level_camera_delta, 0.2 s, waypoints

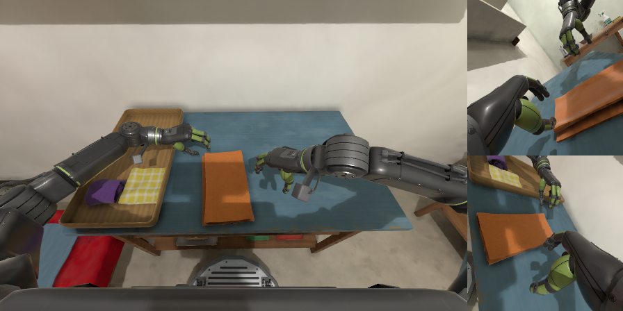R 112 437 259, -3 100 2, -71 -4 71, 79, tips 15 -1 125, 24 94 125, 7 94 125, -10 40 66, -21 39 59. L -117 475 408, 62 78 9, -77 63 -12, 43, tips 15 -19 124, 24 -77 125, 6 -77 125, -10 -40 66, -21 -39 59. Base. Head 0 51. Camera 1320, 0 78 62, 100 0 0

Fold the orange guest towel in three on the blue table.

R500500500500500500499t500500500i500499500m500500500r500500500l500500500 L505513503502507497499t500501500i500501500m500501500r500500501l500500500 B500500500 E500499
